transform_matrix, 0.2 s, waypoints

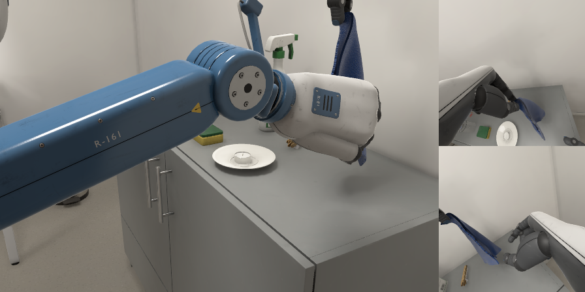R 605 -486 195, 59 62 -52, 72 -69 0, 15, tips 21 44 177, 27 99 178, 1 60 102, -15 57 94, -31 55 85. L 701 -371 353, 6 -12 -99, -89 -46 0, 0, tips 22 -55 178, 24 -76 179, 9 -64 89, -14 -60 79, -31 -60 72. Camera 133 -970 412, 44 82 -37, 88 -47 0
right matrix: 0.360 0.722 0.591 0.605 0.377 -0.692 0.616 -0.486 0.854 0.001 -0.521 0.195; gripper: 0.015; thumb: 0.021 0.044 0.177; index: 0.027 0.099 0.178; middle: 0.001 0.060 0.102; ring: -0.015 0.057 0.094; little: -0.031 0.055 0.085
left matrix: 0.452 -0.890 0.062 0.701 -0.881 -0.456 -0.125 -0.371 0.139 0.002 -0.990 0.353; gripper: 0.000; thumb: 0.022 -0.055 0.178; index: 0.024 -0.076 0.179; middle: 0.009 -0.064 0.089; ring: -0.014 -0.060 0.079; little: -0.031 -0.060 0.072

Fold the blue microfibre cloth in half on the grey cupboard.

right matrix: 0.359 0.706 0.610 0.600 0.362 -0.708 0.606 -0.481 0.860 0.004 -0.510 0.196; gripper: 0.000; thumb: 0.022 0.055 0.173; index: 0.026 0.089 0.175; middle: 0.001 0.060 0.099; ring: -0.015 0.057 0.090; little: -0.029 0.056 0.081
left matrix: 0.489 -0.869 0.067 0.701 -0.861 -0.494 -0.121 -0.371 0.138 0.001 -0.990 0.354; thumb: 0.022 -0.074 0.172; index: 0.026 -0.058 0.173; ring: -0.014 -0.060 0.080; little: -0.030 -0.059 0.072
